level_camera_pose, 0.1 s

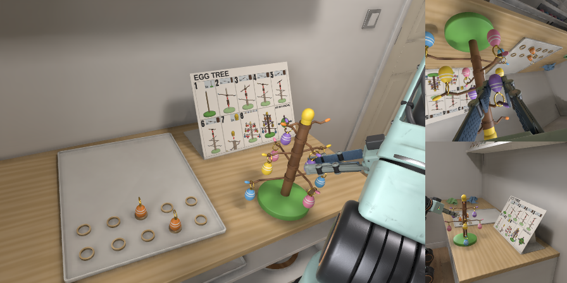R 295 463 594, -75 52 40, -48 -2 -88, 27. Base. Camera 1424, 4 57 82, 100 -7 0
R574616398425552540452498412027 B500500500

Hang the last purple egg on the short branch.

R574616399425552540452499412017
